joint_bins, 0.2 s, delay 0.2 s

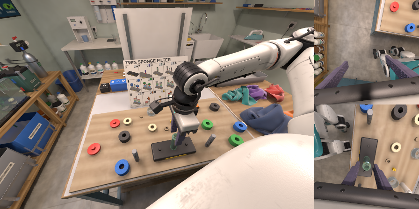R joints 112 59 -109 139 -82 82 5, 297 -210 989, 0 0 -100, 96 -30 0, 46. L joints 28 101 9 137 -54 107 -129, 230 335 1129, 0 0 -100, 0 -100 0, 128. Torso joints 402. Base. Head -29 44. Camera 142 -39 1375, 63 -34 -70, -48 -88 0

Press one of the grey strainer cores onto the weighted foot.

124 91 128 114 127 115 149 76 129 128 128 129 128 128 129 255 128 128 128 128 128 128
